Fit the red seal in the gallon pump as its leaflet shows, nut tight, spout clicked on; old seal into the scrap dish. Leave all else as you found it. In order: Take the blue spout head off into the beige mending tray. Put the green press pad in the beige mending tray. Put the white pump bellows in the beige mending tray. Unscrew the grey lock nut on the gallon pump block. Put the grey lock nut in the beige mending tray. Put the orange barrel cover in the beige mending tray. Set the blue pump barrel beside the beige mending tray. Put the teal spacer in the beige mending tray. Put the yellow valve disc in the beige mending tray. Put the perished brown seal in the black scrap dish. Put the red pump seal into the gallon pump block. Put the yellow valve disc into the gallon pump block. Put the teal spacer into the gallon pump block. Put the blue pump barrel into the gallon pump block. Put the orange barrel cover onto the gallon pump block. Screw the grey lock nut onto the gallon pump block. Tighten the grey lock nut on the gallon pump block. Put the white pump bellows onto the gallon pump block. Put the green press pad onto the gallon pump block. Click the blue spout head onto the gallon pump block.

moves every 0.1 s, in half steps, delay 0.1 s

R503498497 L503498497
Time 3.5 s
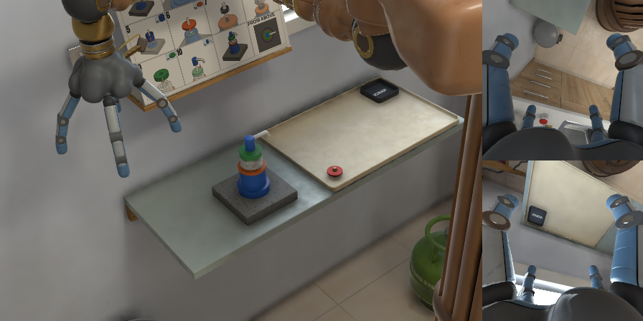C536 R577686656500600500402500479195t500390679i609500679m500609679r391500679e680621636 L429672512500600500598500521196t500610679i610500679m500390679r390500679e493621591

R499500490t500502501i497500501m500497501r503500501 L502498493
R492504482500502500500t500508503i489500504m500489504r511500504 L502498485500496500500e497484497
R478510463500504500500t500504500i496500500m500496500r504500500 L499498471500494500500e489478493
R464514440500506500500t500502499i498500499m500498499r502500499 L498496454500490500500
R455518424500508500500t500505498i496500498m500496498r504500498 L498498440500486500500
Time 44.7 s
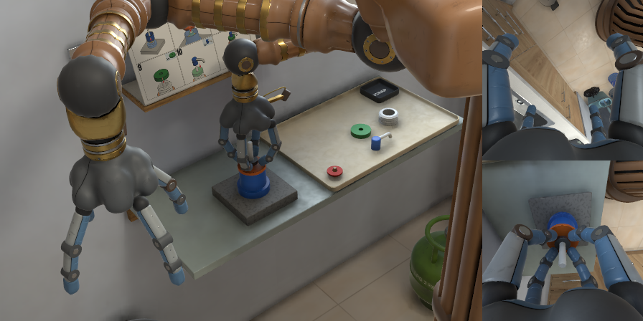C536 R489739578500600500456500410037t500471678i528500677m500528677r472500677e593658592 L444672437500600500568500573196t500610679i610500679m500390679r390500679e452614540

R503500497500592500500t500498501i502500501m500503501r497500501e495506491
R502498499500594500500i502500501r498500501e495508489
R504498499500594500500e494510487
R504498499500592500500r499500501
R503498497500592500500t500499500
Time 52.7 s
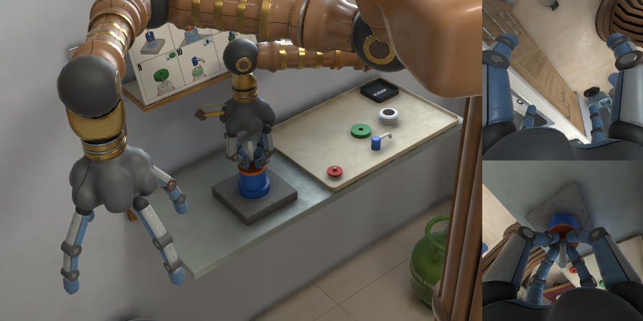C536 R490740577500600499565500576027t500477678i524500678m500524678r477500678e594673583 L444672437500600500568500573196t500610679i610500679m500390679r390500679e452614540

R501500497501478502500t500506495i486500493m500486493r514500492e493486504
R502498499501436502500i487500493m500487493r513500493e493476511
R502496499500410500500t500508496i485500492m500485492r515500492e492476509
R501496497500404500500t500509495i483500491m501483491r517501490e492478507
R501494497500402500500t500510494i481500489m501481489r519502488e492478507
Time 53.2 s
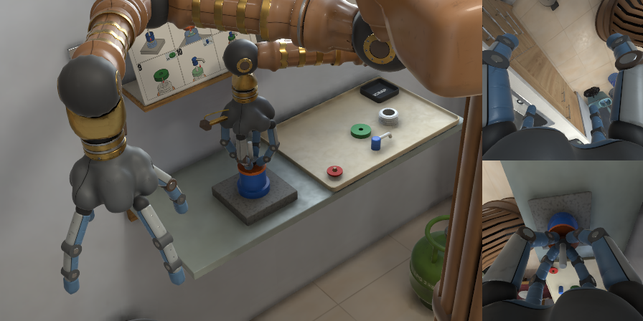C536 R490740578500600500511500599024t500478676i522500677m499522677r478499677e594669586 L444672438500600500568500573196t500610679i610500679m500390679r390500679e452615540

R501494497500404500500t500512493i479499488m502479488r522502487e494478506
R501494497498406501500e493480504
R501494497498406501500e492480502
R501494497500406500500e492480500
R501494497500408500500e490480501
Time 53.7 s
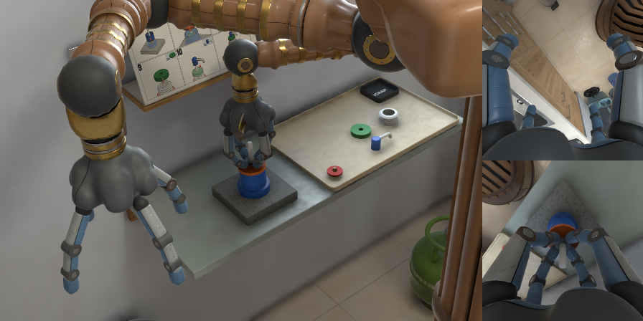C536 R490740578500600500427500568024t500479676i522500677m499522677r479499677e594665589 L444672438500600500569500573196t500610679i610500679m500390679r390500679e452614540

R501494497500408500500e490482501
R501494497498406501500e492482500
R503494497498406501500e491482499
R503494497500408500500e489482499
R503494497500408500500e489484499
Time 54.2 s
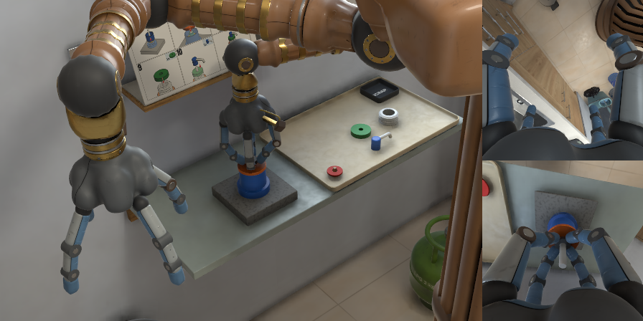C536 R489740578500600500400500494024t500478676i522500677m500522677r479499677e594662591 L444672437500600500568500573196t500610679i610500679m500390679r390500679e452614540

R503494497500406500500e491486497
R503496497500406500500e491484497
R503496497500408500500e489484497
R503494497500408500500e491486497
R503494497500406500500e491486497
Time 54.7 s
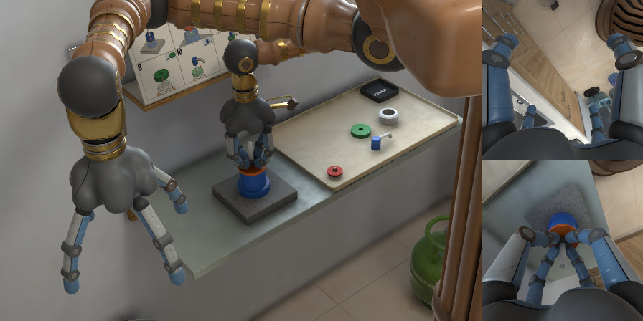C536 R489740578500600500443500418024t500478676i522500677m500522677r479499677e593658592 L444672437500600500568500573196t500610679i610500679m500390679r390500679e452614540

R503494497500406500500e491486497
R503494497500408500500e490488495
R503494497500408500500t500510494i481500489m502482489r520503488e490488495
R503494497500432500500t500505498i491500496m501492496r509501496e492490494
R503496497500468500500t500499500i500501500m499500500r499500500
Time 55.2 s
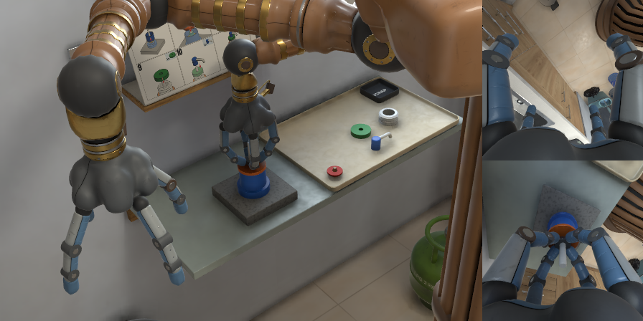C536 R489740578500600500527500404024t500478676i522499677m500521676r479499677e592655593 L444672437500600500568500573196t500610679i610500679m500390679r390500679e452614540

R503496497500490500500i501500500m500501500
Rt500499500i501500500m500502500r498500500
R502496499501530502500t500499499i502500499
R502498499501568502500t500498499i502500499m500503500r497501500
R504498499500588500500i502500499
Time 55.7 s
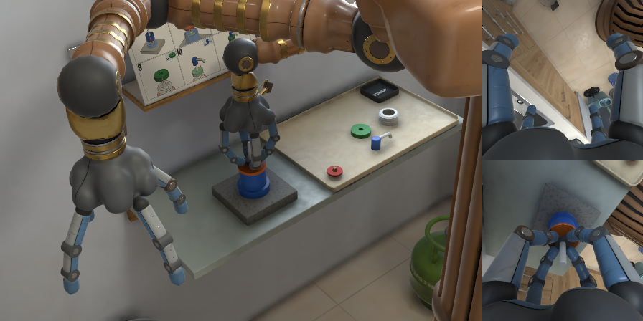C536 R489739578500600500511500401030t500475676i526499677m500525677r476499677e593655593 L444672437500600500568500573196t500610679i610500679m500390679r390500679e452614540

R504498499500594500500t500499500r498500500
R502498499500594500500
R504500499500594500500t500498501i502500501m500503500r497500500
R503500497500592500500t500497502i503501502m500504501r496501501
R502498499500592500500t500496502i503501502e494508487
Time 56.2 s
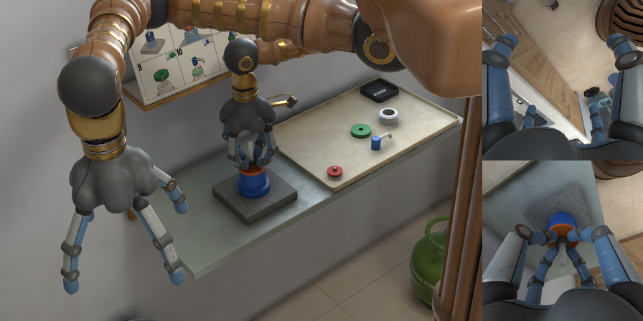C536 R489739578500600500428500430037t500472677i528500677m500528677r472499677e593661591 L444672437500600500568500573196t500610679i610500679m500390679r390500679e452614540

R504498499500594500500i503500501m500503501r497500501e492506488
R504496499500594500500m500502501r498500501e494510487
R503498497500592500500e493512485
R501498497502592499500e493510485
R503498497500592500500e493512485
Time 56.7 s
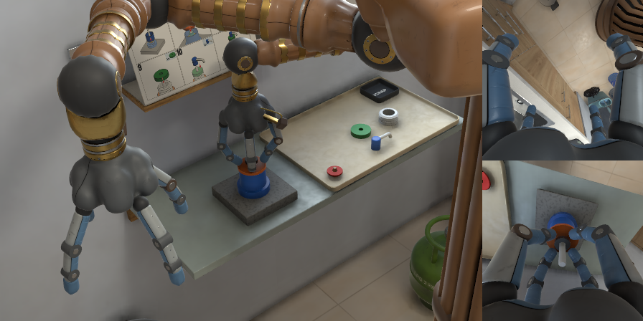C536 R489739578501600500401501514042t500469679i531500679m500531678r469500679e593664589 L444672437500600500568500573196t500610679i610500679m500390679r390500679e452614540

R504498499500594500500e496512487
R504498499500594500500e496512487
R504498499502596499500e495512485
R501498497502598499500e495512483
R501498497501596502500e495512483
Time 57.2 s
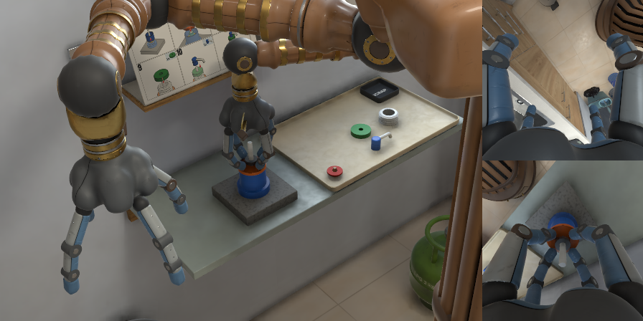C536 R490739578501600500452501588042t500469679i531500679m500531678r469500679e594668587 L444672437500600500568500573196t500610679i610500679m500390679r390500679e452615540

R503498497501596502500e497514484
R503498497500598500500e495512483
R504498499500598500500e492512482
R504498501502596499500e495512483
R504498499502588499500t500503500i497500500m500497500r503500500e493510483
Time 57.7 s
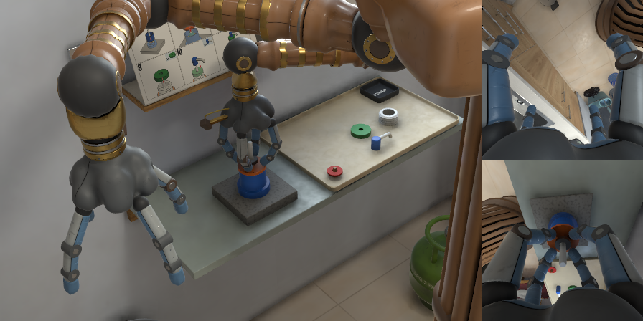C536 R490739578500600499543500590042t500469679i531500679m500531678r469500679e594673584 L444672437500600500568500573196t500610679i610500679m500390679r390500679e452614540

R501498497500556500500t500508500i492500500m500492500r509500500
R501498497501522502500t500501500i499500500m500499500r502500500
Rt500505497i491500496m500491496r509500496
Rt500502500i497500500m500498500r503500500
Rm500500501r503500501
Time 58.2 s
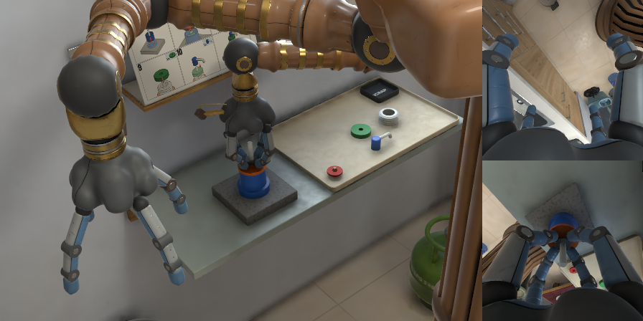C536 R490739578500600500565501576029t500476677i524499677m500525678r476500678e594674583 L444672437500600500568500573196t500610679i610500679m500390679r390500679e452615540

Rt500498501i501501500m500501500r499500500
R504498499500490500500t500505497i491501495m500490495r510500494
R504498499500454500500t500510494i484500491m500483491r517500490
R501498497500420500500t500508495i486500492m500486492r515500492e491470511
R501496497500406500500t500509495i484499491m502485492r516502491e490466516
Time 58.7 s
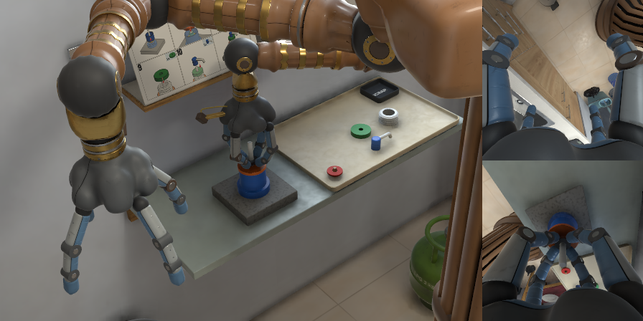C536 R490739578500600500536500593025t500478676i522501677m498523677r478499677e594672584 L444672437500600500569500573196t500610679i610500679m500390679r390500679e452614540

R501496497500404500500t500510495i482499490m502482490r519502490e492474509
R503494497500404500500t500512493i480498488m503480488r522502487e492480507
R501496497500404500500i479498488m503479488e493478504
R501496497498404501500e493480504
R501494497498402501500e492480502
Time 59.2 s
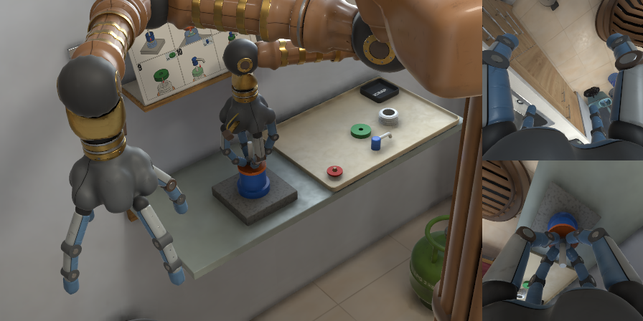C536 R490739578500600500455500589024t500478676i522501676m499522676r478499677e594668587 L444672437500600500569500573196t500610679i610500679m500390679r390500679e452614540

R501494497500402500500r521503488e490480503
R501496497500404500500e490480503
R501494497500404500500e492482500
R503494497500404500500e492482500
R503496497500404500500e492482500
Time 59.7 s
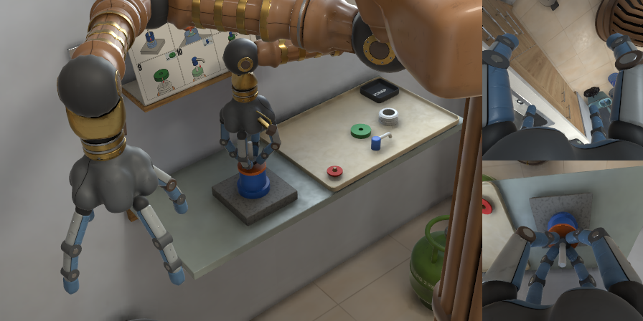C536 R489739578500600500400500506024t500478676i522500676m499522676r478499677e594662590 L444672437500600500568500573196t500610679i610500679m500390679r390500679e452614540

R503496497498406501500e491482499
R503494497498408501500e491484499
R504496499500408500500e491486497
R504500499500408500500e489488497
R501498497500408500500e489486497
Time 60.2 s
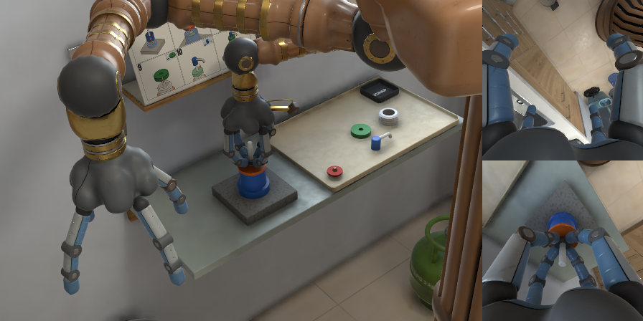C536 R489739578500600500433500425024t500478676i522500676m499522676r478499677e593658592 L444672437500600500568500573196t500610679i610500679m500390679r390500679e452614540

R503498497500408500500e491488497
R503496497500408500500e492488496
R504496499500408500500e492488496
R504496499500408500500e492488496
R504498499500408500500e492488496
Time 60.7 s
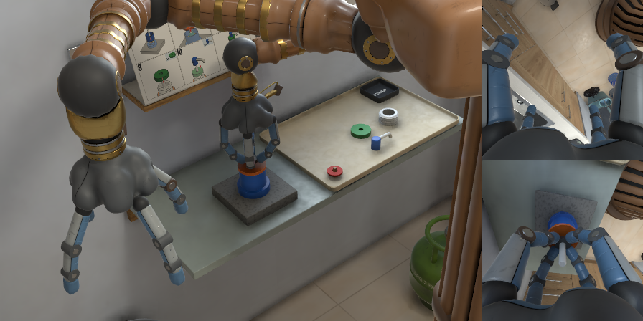C536 R489739578500600500517500401024t500478676i522500676m499522676r478499677e592655593 L444672437500600500568500573196t500610679i610500679m500390679r390500679e452614540

R501498497500408500500e492490494
R504496499500424500500e492490496
R504490499501458502500
R504488499501484502500
R504492499
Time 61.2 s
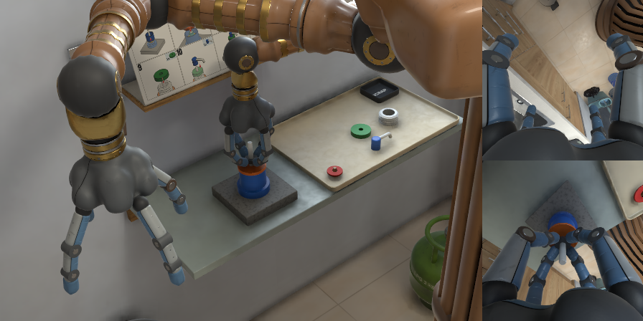C536 R489738578500600501566501425024t500478676i522500676m500522676r479499677e592653594 L444672437500600500568500573196t500610679i610500679m500390679r390500679e452615540

hold
R501498497t500512494i479498488m503480489r521503487
hold
R504498499500518500500
R504498499500554500500
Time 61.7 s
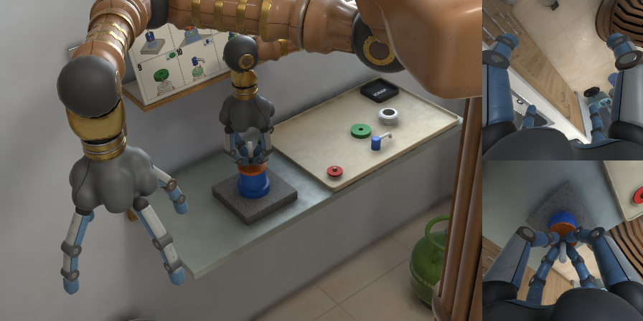C536 R489738578500600501562501422024t500478677i522499677m501522676r479500676e592653594 L444672437500600500568500573196t500610679i610500679m500390679r390500679e452615540

R502492499500564500500
R502480499500538500500
R504460499500512500500
R504436499500504500500i478500487m500481489r520502488e494466506
R502420499500504500500e492456507
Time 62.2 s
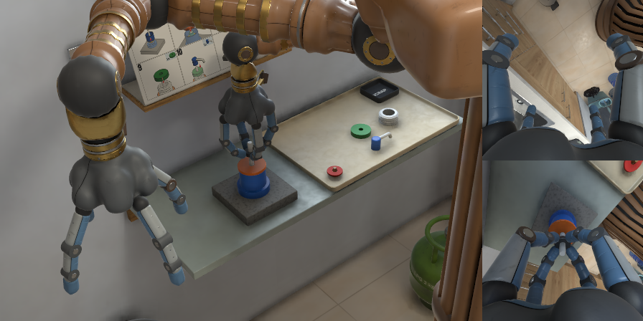C536 R489729578500600500535500406024t500478677i522499677m501522676r479500676e593650596 L444672437500600500568500573196t500610679i610500679m500390679r390500679e452615540

R501416497500506500500e490458503
R506424500500506500500e493464504
R515440508499506498500e501474510
R531470520499510498500e517492520
R548506533500512500500e537514532
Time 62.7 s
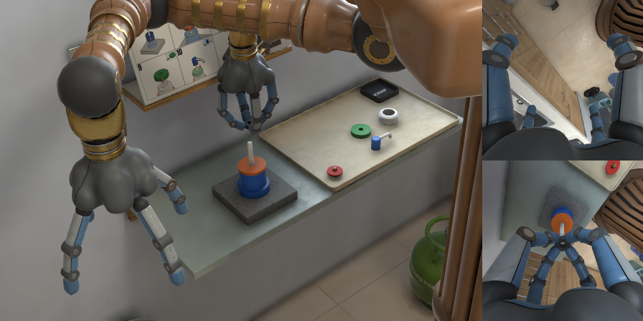C536 R492712580500600501528501404024t500478677i522499677m500522676r479500676e596643601 L444672437500600500568500573196t500610679i610500679m500390679r390500679e452615540

R562534544500514500500e549526537
R569552548497514499500t500512493i478500487r520501489e556536537
R567554548499514498500
R567554548500514500500
R567554546500514500500
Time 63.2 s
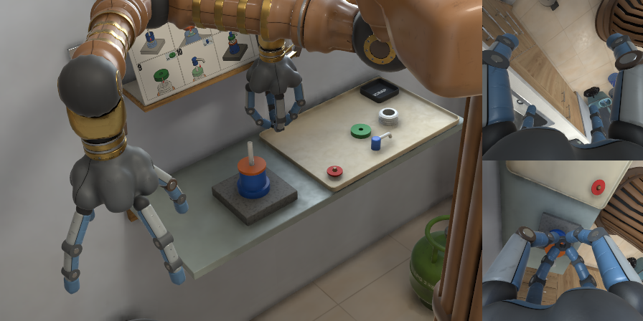C536 R510725594500600500515500401024t500478677i522499677m500522676r479500676e613652613 L444672438500600500568500573196t500610679i610500679m500390679r390500679e452614539

R567556548499514498500
R567554546499514498500e558530519
R567554548500514500500e560528519
R567554548500514500500e562532516
R569556548500514500500e560532513
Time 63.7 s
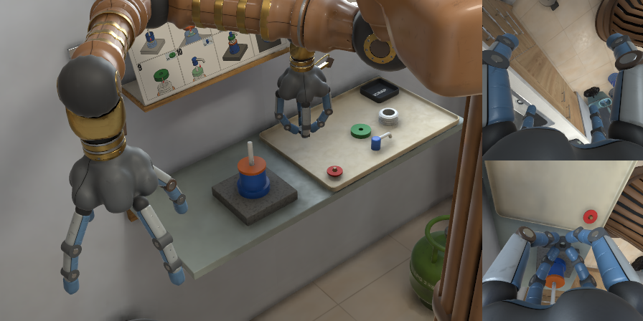C536 R528741608500600500501500400024t500478677i522499677m500522676r479500676e632662619 L444672437500600500568500573196t500610679i610500679m500390679r390500679e452615539

R569554548500514500500
R567556548502514499500
R567556546501514497500
R562550545500514500500
R549544537500512500500
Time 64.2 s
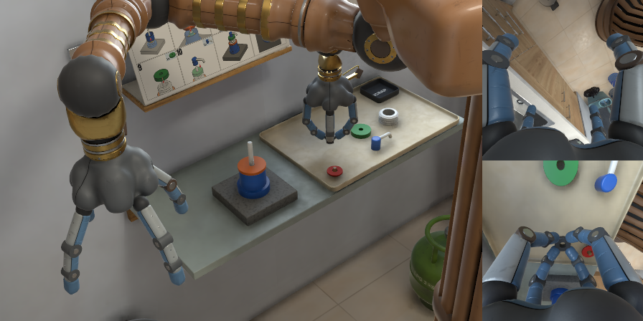C536 R546757621500600500487500401024t500478677i522499677m500522676r479500676e650671621 L444672437500600500568500573196t500610679i610500679m500390679r390500679e452614539

R532540521502508499500e518514497
R515532508502506499500e503510495
R504522501e494508495
R501512497500500500500t500507496i487500493m500489494r512500494
R502504499t500501500i499500500m500499500r501500500
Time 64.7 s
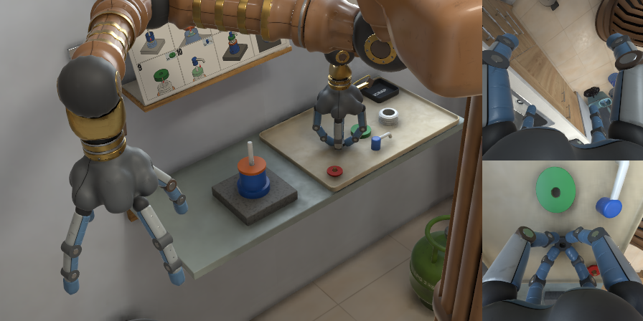C536 R550765625501600500482500402024t500478677i522499677m500522676r479500676e652674620 L444672437500600500568500573196t500610679i610500679m500390679r390500679e452615539

Rt500499500i501500500m500501500r499500500
Rt500499500i501500500m500501500r499500500
R501498497t500498499i501500499m500501499r499500499
Rt500498499i502500499m500502499r498500499
Rt500494500i506500500m500506500r493501500
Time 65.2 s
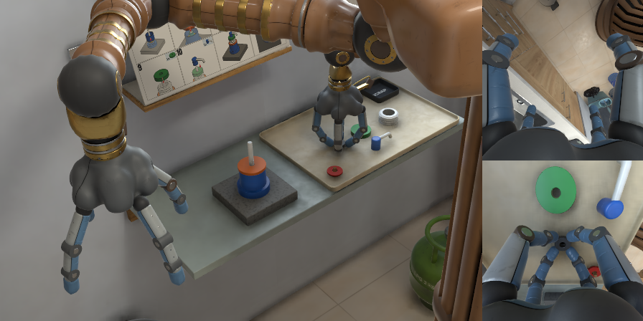C536 R550766625500600500483500402030t500475676i525499677m500524676r476499677e652674620 L444672437500600500568500573196t500610679i610500679m500390679r390500679e452615539

Rt500494502i507500502m500507502r492501502
Rt500495502
R502494499500502500500m500504502
R502484499500506500500i502501501
R498472494500514500500t500498500i502501500m500502500r498500500
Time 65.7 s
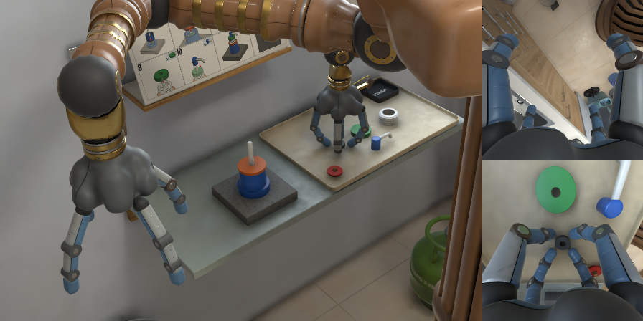C536 R550764625500600500481500402044t500468678i532500679m500532679r468500678e652674620 L444672437500600500568500573196t500610679i610500679m500390679r390500679e452615539

R490466482500522500500m500502500
R478462471500526500500t500497500i503500500m500503500r497500500
R467460460500530500500
R459456456500534500500t500496500i504500500m500504500r496500500
R458454459500536500500
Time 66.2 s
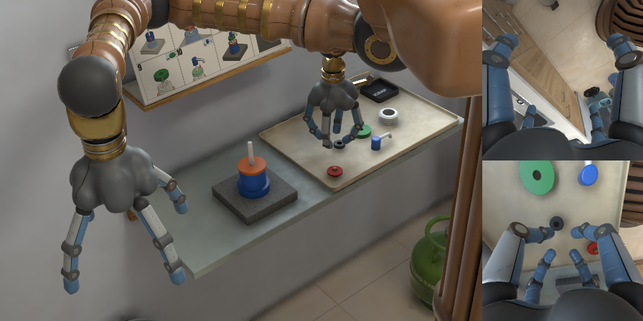C536 R542754616500600500455500411052t500464678i536500679m500535679r465500678e646673619 L444672437500600500568500573196t500610679i610500679m500390679r390500679e452615539

R456450461500536500500t500496500i504500500m500504500r496500500e450484493
R455448464500536500500
R455448464500536500500t500497500i504500500m500504500r496500500
R455448464500534500500
R456448466500534500500t500497500i504500500m500504500r496500500
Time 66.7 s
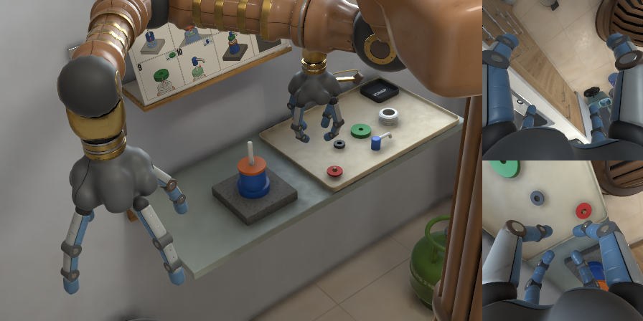C536 R531741607501600500429500429061t500460678i540500679m500540679r460500678e636670617 L444672437500600500568500573196t500610679i610500679m500390679r390500679e452615539

R456448466500536500500
R456450466501536502500t500496500i504500500m500504500r496500500
R454452466501534502500e444476482
R453456464500534500500t500496500i504500500m500504500r496500500
R452462460500536500500
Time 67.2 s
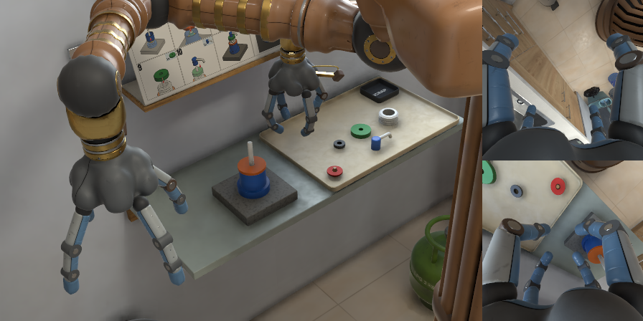C536 R516726597501600500408501461072t500454678i546500679m500546679r455500678e619664612 L444672437500600500568500573196t500610679i610500679m500390679r390500679e452614539

R450468459500536500500t500497500i503500500m500503500r496500500
R448474460501534502500
R445482458501534502500t500496500i503500500m500504500r496500500
R442490455501534502500i503500500e436482455
R440496456501534502500t500496500i504500500m500504500r497500500e435480453
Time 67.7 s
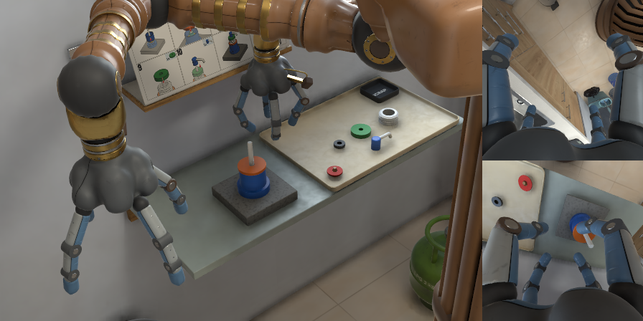C536 R500721586501600499400501494082t500449678i550500679m500550679r449500679e603661601 L444672437500600500568500573196t500610679i610500679m500390679r390500679e452614540

R445498457501534502500
R457500463501528502500
R473502475501518502500
R488502489501510502500
R499500496
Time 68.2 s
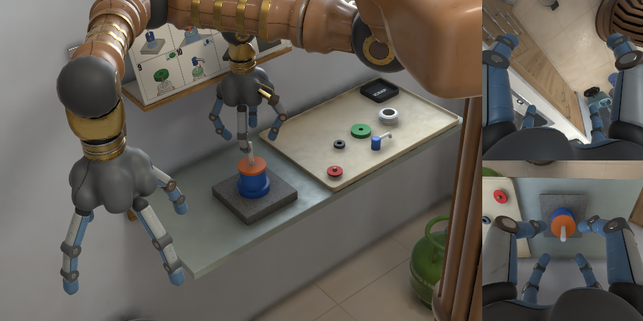C536 R489722578501600499401501517087t500447678i553500679m500553679r448500679e593658592 L444672437500600500568500573196t500610679i610500679m500390679r390500679e452614540

hold
hold
hold
R501514497
R504532499
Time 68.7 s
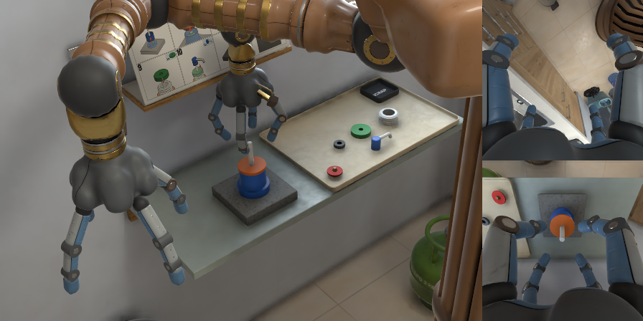C536 R489723578500600499401500517087t500447678i553500679m500553679r448500679e593659592 L444672437500600500568500573196t500610679i610500679m500390679r390500679e452614540

R506556500
R504572501
R504570499e496520480
R504556499e495514485
R502534499
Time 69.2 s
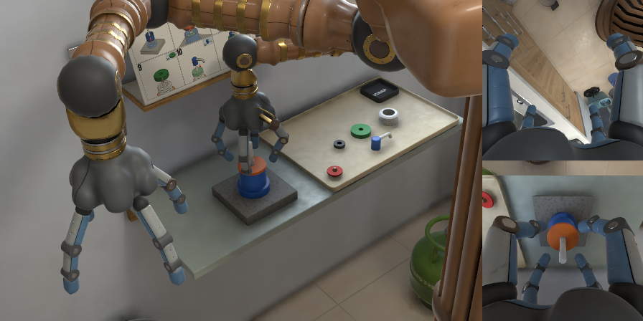C536 R489740578501600499401501517087t500447678i553500679m500553679r448500679e594665588 L444672437500600500568500573196t500610679i610500679m500390679r390500679e452614540

R503520497
R501508497
R503504497t500502500i497500500m500498500r502500500
R504502499t500507500i492500500m500492500r508500500
Rt500511500i488500500m500488500r511500500
